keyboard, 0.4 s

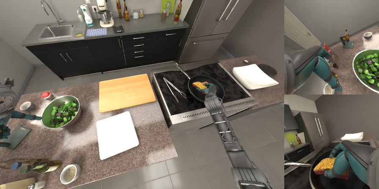R 473 603 445, -20 62 76, 88 -22 41, 47, tips 16 12 124, 21 71 124, 4 78 126, -13 76 122. L -510 413 102, 1 100 2, 88 -1 47, 96, tips 15 12 123, 21 -106 124, 4 -106 125, -13 -107 122. Base. Head -3 58. Camera 765, 0 85 52, 100 0 0

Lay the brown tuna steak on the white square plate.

R> a3 r7 s2 x18 thumb 0 2 0 index 0 -2 0 middle 0 -2 0 ring 0 4 -1
